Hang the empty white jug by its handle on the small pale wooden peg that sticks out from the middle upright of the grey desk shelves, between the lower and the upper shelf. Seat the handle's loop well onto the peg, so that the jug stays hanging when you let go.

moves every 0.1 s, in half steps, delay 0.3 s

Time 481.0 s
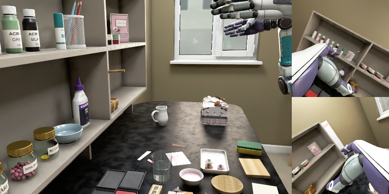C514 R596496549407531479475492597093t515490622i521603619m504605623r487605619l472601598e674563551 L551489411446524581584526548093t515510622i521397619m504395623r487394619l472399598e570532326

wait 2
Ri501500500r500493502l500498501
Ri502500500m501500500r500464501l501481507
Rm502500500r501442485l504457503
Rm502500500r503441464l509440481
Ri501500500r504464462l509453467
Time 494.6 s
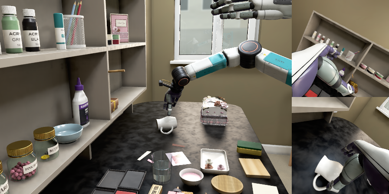C514 R520599555487599496492503600093t515490622i521603619m504605623r488606620l472602598e611525530 L551489411446524581584526548093t515510622i521397619m504395623r487394619l472399598e570532326

R500544500
R500534500
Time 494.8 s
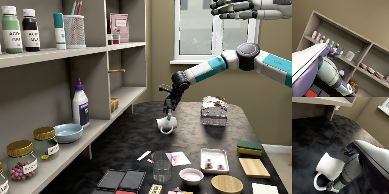C514 R520606555487599496491503600093t515490622i521603619m504605623r488606620l472602598e610527530 L551489412446524581584526548093t515510622i521397619m504395623r487394619l472399598e569532326

R502528499
R500518500
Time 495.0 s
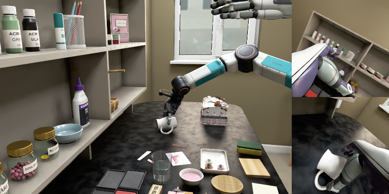C514 R520612554487599496491503600093t515490622i521603619m504605623r488606620l472602598e608530530 L551489411446524581584526548093t515510622i521397619m504395623r487394619l472399598e569532326

R500508500
hold
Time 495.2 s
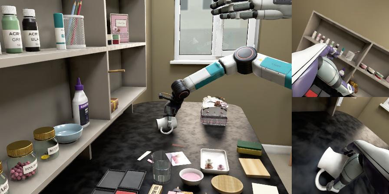C514 R520615554487599496491503600093t515490622i521603619m504605623r488606620l472602598e607531530 L551489411446524581584526548093t515510622i521397619m504395623r487394619l472399598e569532326

Rt500502499i500499500m500498500r500498500l500499501
Rt500505499i500496501m500494500r500495500l500497502
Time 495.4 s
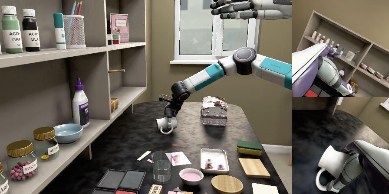C514 R520617554487599496491503600093t515490622i521603619m504605623r488606620l472602598e607532530 L551489411446524581584526548093t515510622i521397619m504395623r487394619l472399598e569532326

Rt500508500i500493502m500491500r500492500l500494503
Rt500510500i500491502m500490500r500490499l500493504
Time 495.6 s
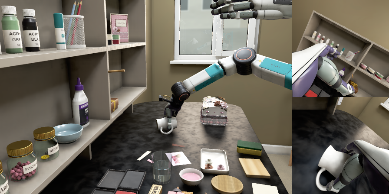C514 R520617554487599496491503600093t515490622i521603619m504605623r488605620l472602598e607532530 L551489411446524581584526548093t515510622i521397619m504395623r487394619l472399598e569532326

Rt500510500i500493502m500489500r500490499l500492504
Rt500511500i500495501m500489500r500490500l500493503
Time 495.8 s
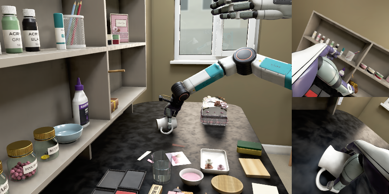C514 R520617554487599496491503600092t515494622i521601620m504601623r488602620l472599600e607532530 L551489411446524581584526548093t515510622i521397619m504395623r487394619l472399598e569532326

Rt500511500i500494501m500489500r500490500l501493503
Rt500509500i500491501m500501500r500489500l501492502
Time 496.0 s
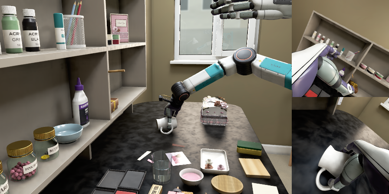C514 R520617554487599496491503600079t515501622i521595621m504594623r488595620l472594602e607532530 L551489411446524581584526548093t515510622i521397619m504395623r487394619l472399598e569532326

Rt500496500i500490501r500496500l500496501
R502498499499500498500t500498500i500496501m500499500r499500500l500497501
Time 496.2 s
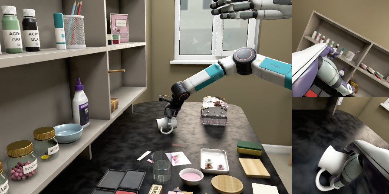C514 R520617554487599496491503600069t515506622i521592622m504589623r488589619l472590604e607532530 L551489411446524581584526548093t515510622i521397619m504395623r487394619l472399598e569532326

Rt500511500i500493501m500495500r500499500
R500500500t501525498i499490500m500492500r500497500
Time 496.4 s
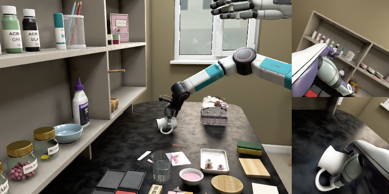C514 R520617554487599496491503600067t515507622i521588623m504590623r487585619l473584606e607532530 L551489411446524581584526548093t515510622i521397619m504395623r487394619l472399598e569532326

Rt502531495i499485499m500492499
R501496502t502529495r500496500
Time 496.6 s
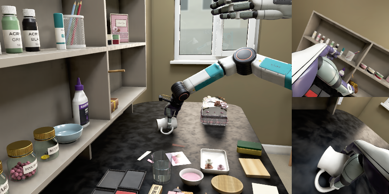C514 R520617554487599495491503600069t515504622i521586623m504589623r487584620l472584606e607532530 L551489411446524581584526548093t515510622i521397619m504395623r487394619l472399598e569532326

R506480501t501529495i500483499m500491499l500498501
R510460500500500503500m500490499r501496500
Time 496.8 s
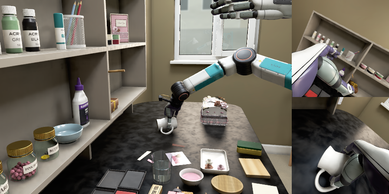C514 R520617554487599495491504600065t515506622i521585623m504587623r487584620l472583606e606533530 L551489411446524581584526548093t515510622i521397619m504395623r487394619l472399598e569532326

R519446496501498512500t500528495e546470524
R531442495500498520500
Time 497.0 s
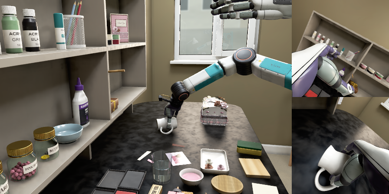C514 R520617554488599495491504600064t516508622i521586623m504588623r487584620l472583606e606533530 L551489411446524581584526548093t515510622i521397619m504395623r487394619l472399598e569532326

R537448493495496528500
R537456490494494533500
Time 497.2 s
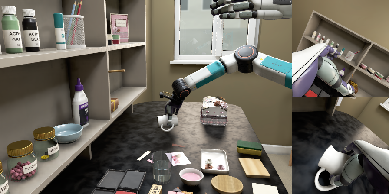C514 R521613554487599495491504600064t516508623i521585623m504587623r487584620l472582606e608530531 L551489412446524581584526548093t515510622i521397619m504395623r487394619l472399598e569532326

R535466490493494535500
R533470491492494533500
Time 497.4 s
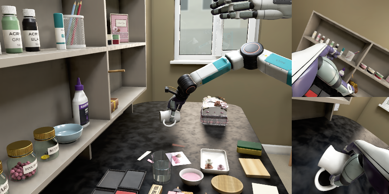C514 R524606554477597495489503599064t516508623i521585623m504587623r487584620l472581607e616527534 L551489412446524581584526548093t515510622i521397619m504395623r487394619l472399598e570532326

R531474492489494533500t499528495
R530476491486494532500
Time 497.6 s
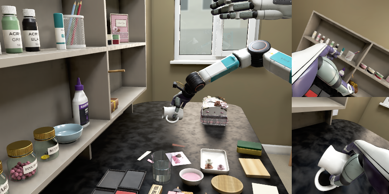C514 R527602553468594493487503599064t516508623i521585623m504587623r487584620l472581607e626525539 L551489411446524581584526548093t515510622i521397619m504395623r487394619l472399598e570532326

R530480491486494532500
R530482491486494532500
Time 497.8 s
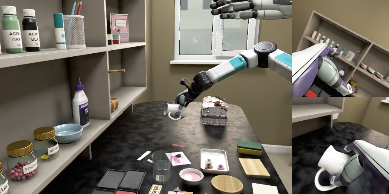C514 R530599552456589490485504599064t516508623i521585623m504587623r487584620l472581607e635526544 L551489411446524581584526548093t515510622i521397619m504395623r487394619l472399598e570532326

R529482492485496530500
R524482493483496532500
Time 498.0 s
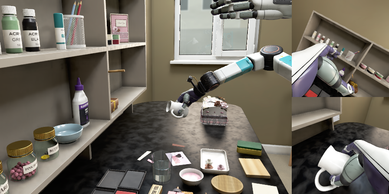C514 R533595550443581483481507598064t515508623i521585623m504587623r487584620l472581606e644531547 L551489411446524581584526548093t515510622i521397619m504395623r487394619l472399598e570532326

R521484492483494532500
R521486492482494530500
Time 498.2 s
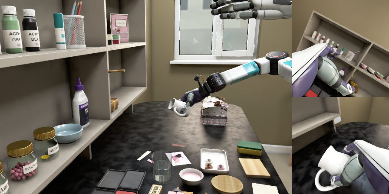C514 R536593549434572478478510597064t515508623i521585623m504587623r487584620l472581606e653537550 L551489411446524581584526548093t515510622i521397619m504395623r487394619l472399598e570532326

R520486493481496528500
R515488494479498530500
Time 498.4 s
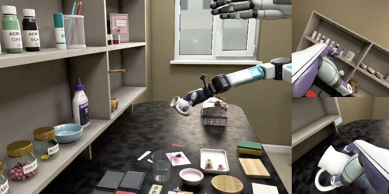C514 R538591548429565474476512596064t515508623i521585623m504587623r487584620l472581606e661544552 L551489411446524581584526548093t515510622i521397619m504395623r487394619l472399598e570532326

R513488493479498530500
R511490495478498528500
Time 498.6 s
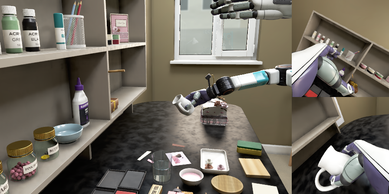C514 R540588547421552467471516594064t515508623i521585623m504587623r487584620l472581606e667552552 L551489412446524581584526548093t515510622i521397619m504395623r487394619l472399598e570532326

R507488495478498528500
R501488494477498526500
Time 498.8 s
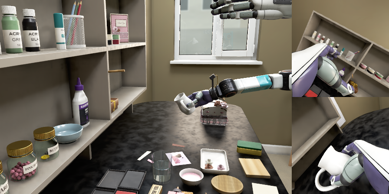C514 R542586546416540463469520593064t515508623i521585623m504587623r487584620l472582606e672558552 L551489411446524581584526548093t515510622i521397619m504395623r487394619l472399598e570532326

R498490494480500524500e507542493
R494490495482500520500e502560489
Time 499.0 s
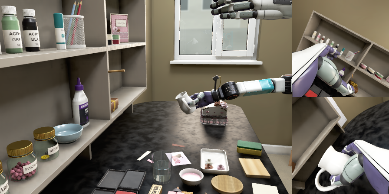C514 R543584545413528460466524591064t515508623i521585623m504587623r487584620l472582606e676563551 L551489411446524581584526548093t515510622i521397619m504395623r487394619l472399598e570532326

R489490495483500517500
R485490496486500515500
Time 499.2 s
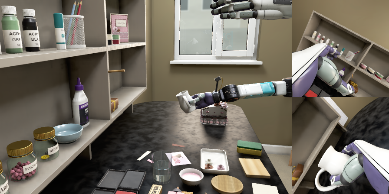C514 R542582545411516457463528588064t515508623i521585623m504587623r487584620l472582606e677567550 L551489411446524581584526548093t515510622i521397619m504395623r487394619l472399598e570532326

R490496497e491538491
R497498500498502504500e497520495
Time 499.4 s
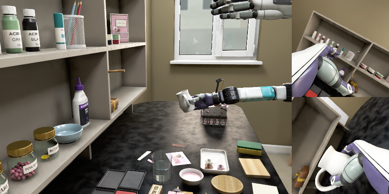C514 R542580544410506457461531587064t515508623i521585623m504587623r487584620l472582606e677573549 L551489412446524581584526548093t515510622i521397619m504395623r487394619l472399598e570532326

Re502504499
R502498499500500500500
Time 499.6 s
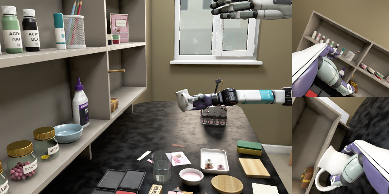C514 R540580544410501457459533585064t515508623i521585623m504587623r487584620l472582606e676579548 L551489411446524581584526548093t515510622i521397619m504395623r487394619l472399598e570532326

R500494497499500498500e497502500
R492474489495504496500e486506500
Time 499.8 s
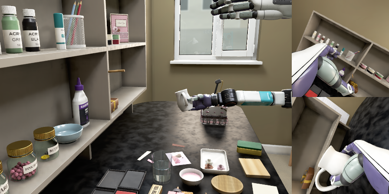C514 R540579544410499457459533585064t515508623i521585623m504587623r487584620l472582606e676581547 L551489412446524581584526548093t515510622i521397619m504395623r487394619l472399598e569532326

R481450477490510493500e468506503
R474436467486514490500e449498507
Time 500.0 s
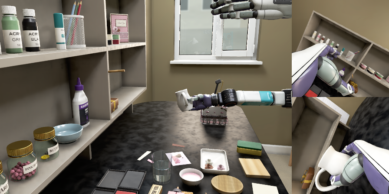C514 R540579544410499457459533585064t515508623i521585623m504587623r487584620l472582606e676581547 L551489411446524581584526548093t515510622i521397619m504395623r487394619l472399598e570532326

R472434461483516490500t502528495m501490499r500496500l501498500
R470436458480518490500
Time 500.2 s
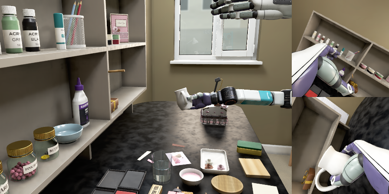C514 R539578543409499458461535585064t514508623i521585623m504587623r487584620l472582606e674582547 L551489412446524581584526548093t515510622i521397619m504395623r487394619l472399598e570532326

R467436454481518491500l501499500
R466438448481518491500l500503499
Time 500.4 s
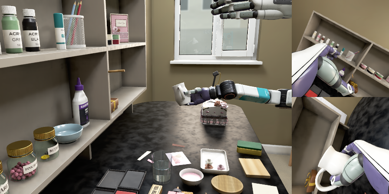C514 R535569539406501465468542585064t515508623i521585623m504587623r487584620l472582606e669582548 L551489411446524581584526548093t515510622i521397619m504395623r487394619l472399598e570532326

R459440439481522491500l500501500
R452440429480526492500l500503499
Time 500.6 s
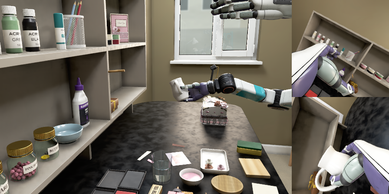C514 R532564536405502470474548584064t515508623i521585623m504587623r487584620l472581606e660583548 L551489411446524581584526548093t515510622i521397619m504395623r487394619l472399598e570532326

R446450421478528496500
R445462416477528499500e365472439
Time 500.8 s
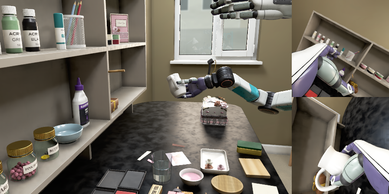C514 R527557530403504478484556581063t515508623i521585623m504587623r487584620l472583606e648586546 L551489412446524581584526548093t515510622i521397619m504395623r487394619l472399598e570532326

R446476411480528502500l500504499e388450447
R448482410483528507500l500505499e404440448
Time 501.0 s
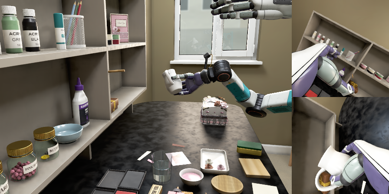C514 R521551523401505488494563577063t515508623i521585623m505587623r487584620l472584606e631588541 L551489411446524581584526548093t515510622i521397619m504395623r487394619l472399598e570532326

R445492409483528510500e415442443
R443496410485526513500e424434441
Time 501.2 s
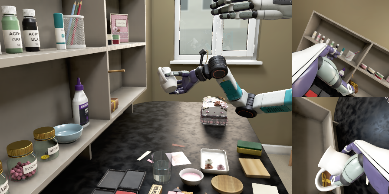C514 R515548514400505498502569572063t515508623i521585623m505587623r487584620l472585605e616585534 L551489411446524581584526548093t515510622i521397619m504395623r487394619l472399598e570532326

R444500407486522518500e434428442
R442502409485520520500e439430435
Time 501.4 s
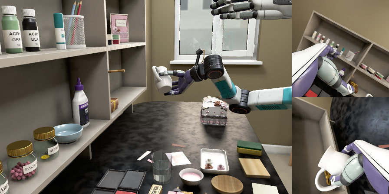C514 R510547507400503506506573569063t515508623i521585623m505587623r487584620l472588605e605579529 L551489411446524581584526548093t515510622i521397619m504395623r487394619l472399598e569532326

R442500416486518522500t502528494m500490499l500499500e444438429
R444500425489514523500e453448428
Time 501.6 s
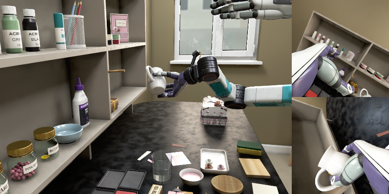C514 R502546496402497519510578562063t515508623i521585623m505587623r487585620l472590604e596572522 L551489411446524581584526548093t515510622i521397619m504395623r487394619l472399598e570532326

R449498438491510521500e464456435
R457496450491508519500t502527495l500503499e473466441
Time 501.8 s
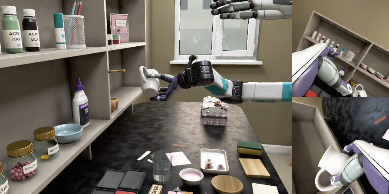C514 R496546487404490526508581558063t515508622i521585623m505587623r487585620l472590604e589564515 L551489411446524581584526548093t515510622i521397619m504395623r487394619l472399598e570532326

R466496463492506516500l500504499e481476452
R473494473494502512500e486482463
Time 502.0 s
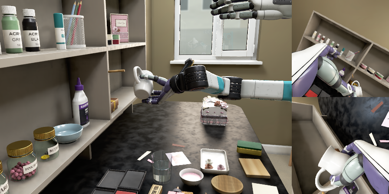C514 R491546481406485531505583555063t515508622i521585623m504587623r487585620l472589604e584558507 L551489411446524581584526548093t515510622i521397619m504395623r487394619l472399598e570532326

R485498486497500507500e493492480
hold
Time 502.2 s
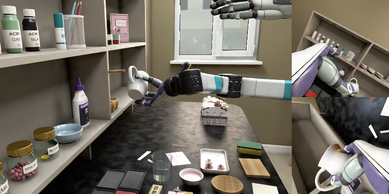C514 R486545475409477536499585552063t516508622i521585623m504587623r487585620l472590604e581554500 L551489411446524581584526548093t515510622i521397619m504395623r487394619l472399598e569532326

hold
Rl500499500
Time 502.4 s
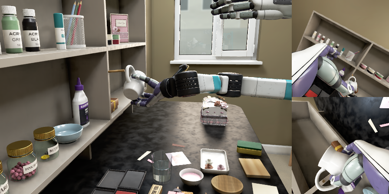C514 R483544472411474537496586551063t516508622i521585623m504587623r487585620l472593603e579552496 L551489411446524581584526548093t515510622i521397619m504395623r487394619l472399598e569532326

R500498500
R492496503
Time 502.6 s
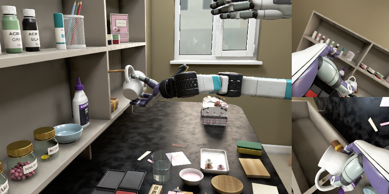C514 R483544472411474537496586551063t516508622i521585623m504587623r487585620l472593603e579552495 L551489411446524581584526548093t515510622i521397619m504395623r487394619l472399598e570531326

R483496507l500504499e498486494
R476498507e497476490
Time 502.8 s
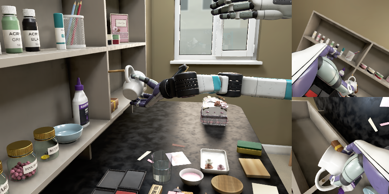C514 R483545472411474537496586551063t516508622i521585623m504587623r487585620l472592603e579552495 L551489411446524581584526548093t515510622i521397619m504395623r487394619l472399598e570532326

R470498506e496474483
R467500509e496474481
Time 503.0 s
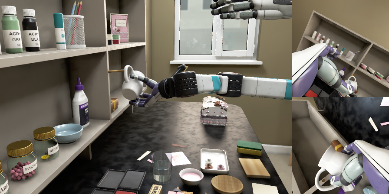C514 R482544473411474537496586551063t516508622i521585623m504587623r487585620l472592603e579552495 L551489411446524581584526548093t515510622i521397619m504395623r487394619l472399598e570532326

R467504509499500498500e498478480
R471504508e495488479
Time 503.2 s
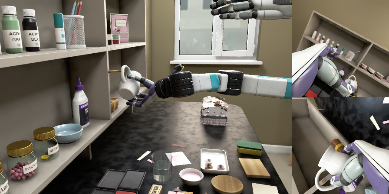C514 R480545473411474537496586551063t516508622i521585623m504587623r487585620l472595602e579549494 L551489411446524581584526548093t515510622i521397619m504395623r487394619l472399598e570532326

R477506506t501527495l500499501e494492482
R482508506e500494490
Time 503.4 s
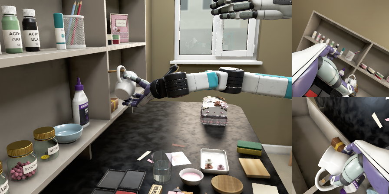C514 R475545474411474537496586551063t516508622i521585623m504587623r487585620l472596602e578547492 L551489411446524581584526548093t515510622i521397619m504395623r487394619l472399598e570532326

R489506505e500494493
R497504502
